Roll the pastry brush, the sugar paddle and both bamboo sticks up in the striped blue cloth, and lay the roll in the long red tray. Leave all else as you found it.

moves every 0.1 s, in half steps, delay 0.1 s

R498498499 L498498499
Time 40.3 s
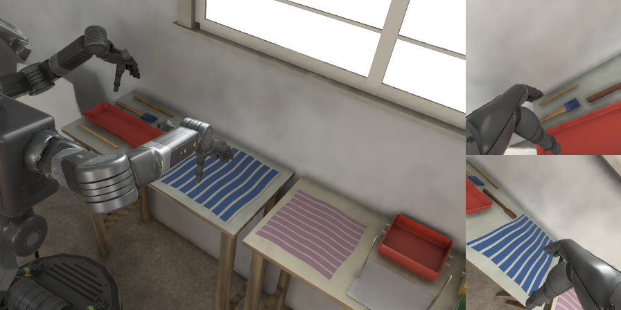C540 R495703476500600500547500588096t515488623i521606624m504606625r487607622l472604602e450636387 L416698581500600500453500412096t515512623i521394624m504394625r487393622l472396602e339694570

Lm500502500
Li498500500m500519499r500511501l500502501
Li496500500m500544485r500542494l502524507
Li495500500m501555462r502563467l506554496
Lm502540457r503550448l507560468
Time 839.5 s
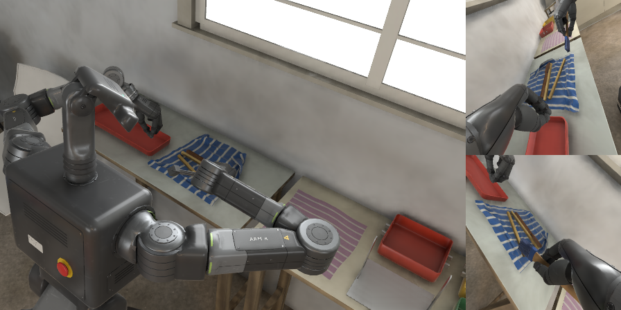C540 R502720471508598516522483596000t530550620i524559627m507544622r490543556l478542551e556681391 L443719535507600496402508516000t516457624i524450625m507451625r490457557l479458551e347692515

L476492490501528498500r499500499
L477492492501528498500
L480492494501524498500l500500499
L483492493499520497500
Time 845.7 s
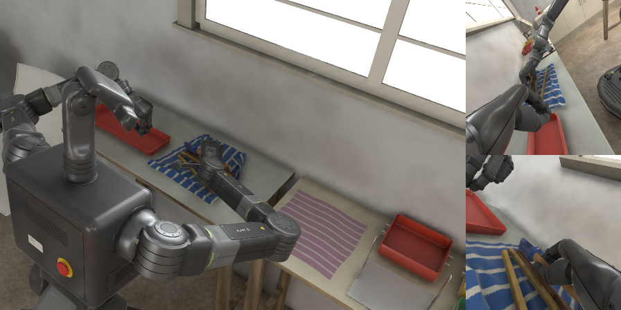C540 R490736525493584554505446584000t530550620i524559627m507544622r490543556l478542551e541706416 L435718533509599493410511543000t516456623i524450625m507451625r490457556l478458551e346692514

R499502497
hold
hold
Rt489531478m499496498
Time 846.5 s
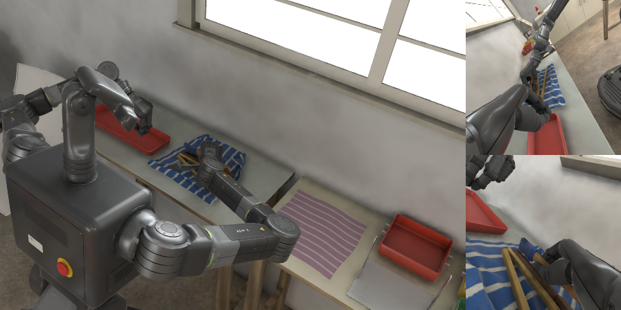C540 R490736525493584554505446584000t530550620i524560627m507544622r490543556l478542551e541707416 L435718533509599493410511543000t516456623i524450625m507451625r490457556l478458551e346692514

Rt500499500i500499500m500499500
Ri500501500m500501500
Rt499499500i500501500m500502500
Rt498499500i499502500m500503500
Rt498498500i499502500m501503500
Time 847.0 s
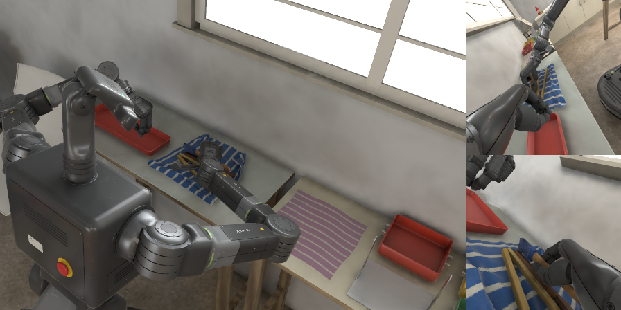C540 R490736525493584554505446584000t532547620i524561627m507545622r490543556l478542551e541707416 L435718533509599493410511543000t516456623i524450625m507451625r490457556l478458551e346692514

Rt493488502i499506498m502516501r500498503l501498502
Rt489476503i500509498m501523501r500497504l500499503
Rt486470503m500519502r500498507l500498505
Rt484473501i501503499m500510502
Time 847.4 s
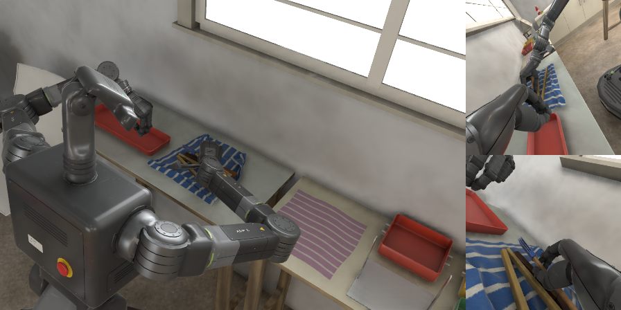C540 R490736525493584554505446584011t525538622i523568626m508560623r490541559l478541553e541707416 L435718533509599493410511543000t516456623i524450625m507451625r490457556l478458551e346692514

Rt485476501m498503502r500500504
Rt495496500i500499500r500500502l501500502
Rt498499501r500500502
Rt500501501l500500502
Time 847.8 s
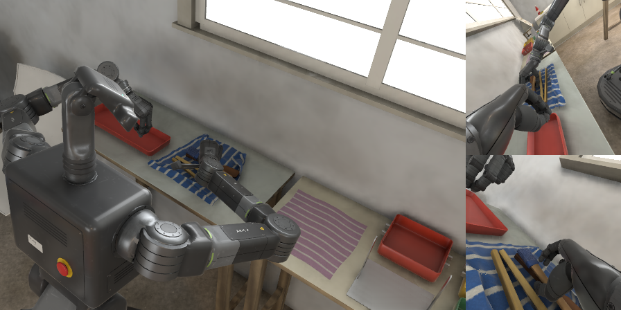C540 R490736525493584554505446584038t512517623i524571625m506570625r490540564l478540557e541706416 L435718533509599493410511543000t516456623i524450625m507451625r490457556l478458551e346692514

R504500497t501501501
R501498498t501501501
R501496498t501500501l501499501
R501494498t501500501
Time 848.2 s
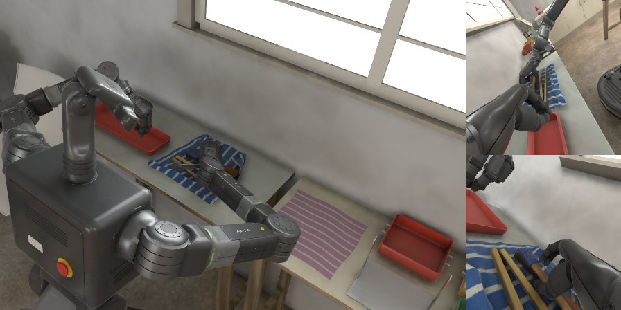C540 R490736525493584554505446584035t513520624i523570625m506570625r490540566l478540559e541706416 L436718533509599493410511543000t516456623i524450625m507451625r490457556l478458551e346692514

R501494498t502502501
hold
Rt501503500
hold
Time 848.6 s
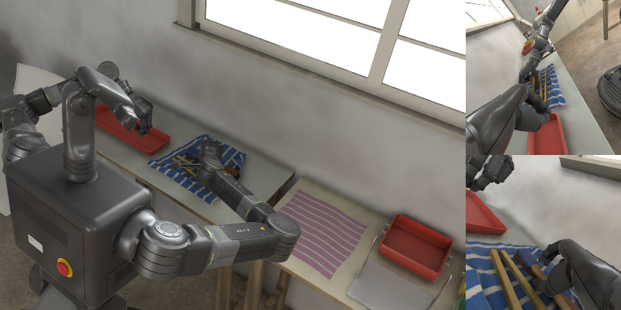C540 R490735525493584554505446584034t514522625i523570625m506570625r490540566l479539560e541706416 L436718533509599493410511543000t516456623i524450625m507451625r490457556l478458551e346692514

Rt500501499
hold
hold
hold
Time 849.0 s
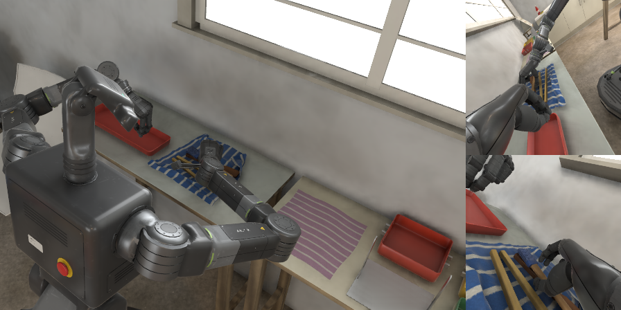C540 R490735525493584554505446584032t515523625i523570625m506570625r490540566l479539560e541706416 L435718533509599493410511543000t516456623i524450625m507451625r490457556l478458551e346692514

R500492496
R500484496
R500476496
R500474496
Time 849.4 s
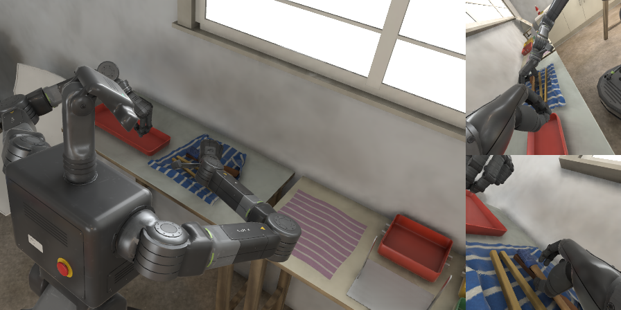C540 R490734525493584554505446584032t515523624i523570625m506570625r490540566l479539560e542706416 L435718533509599493410511543000t516456623i524450625m507451625r490457556l478458551e346692514

R500480496
hold
hold
hold
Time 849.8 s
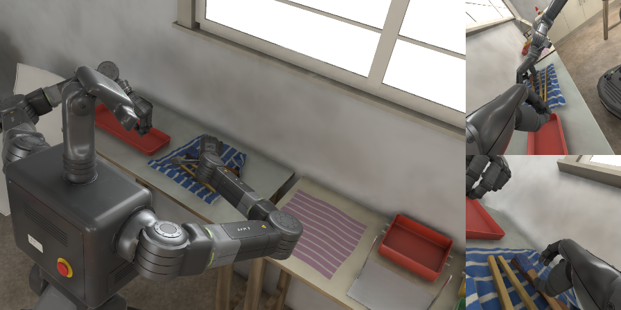C540 R490731525493584554505446584032t515523624i523570625m506570625r490540566l479539560e542704416 L435718533509599493410511543000t516456623i524450625m507451625r490457556l478458551e346692514

R504490497t500495500i500505500m500505500 L503498495t501491497i498504498m499503498l500500501
R505480498 L506498492t500505500i501492501m500492500r501502503l500500503
R506470497 L511498488t499520501i502482501m500478501r500502507l501502507
R505468491498496499500 L515500485t499526501i501480500m501476501r500501505l501502504
R505472478495488493500e521452491 L517502482t500520501i499483499m500483500r500500503l500501502
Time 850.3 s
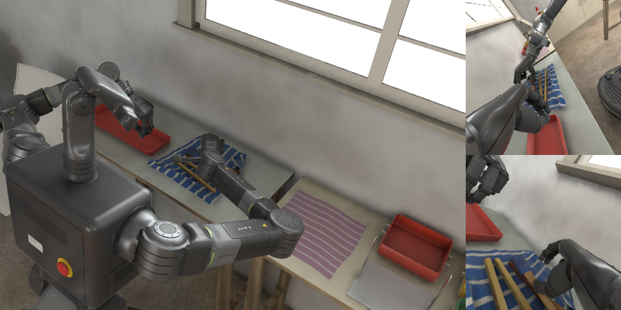C540 R491728525493584554505446584041t515519624i523575625m506575625r490540566l479539560e543702416 L437718532509599493410511543005t515462624i525442626m507442625r490459559l478459554e346692515

R503480465490478488500 L519504481502502501500r500500502l500500502
R505486457489472483500 L521504477504502500500t500503500
R503488452487470482500 L521504477508504498500r500500502
R504488450487468482500 L519506476511504497500r500500502l500500501e500498500
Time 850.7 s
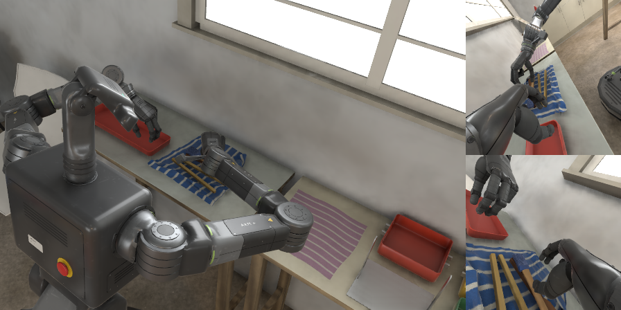C540 R492724519493587549491450586042t515518624i523575625m506575625r490540566l479539560e548691413 L440719529508600494411510544041t515481624i524425625m507425625r490459563l478460558e348693515

R501488451486468484500 L517508477512506495500r500500502
R505488453486468484500 L517510480514506496500
R502490454486470484500 L518512478514506496500l501501501
R505494453487470482500 L518510478515506497500
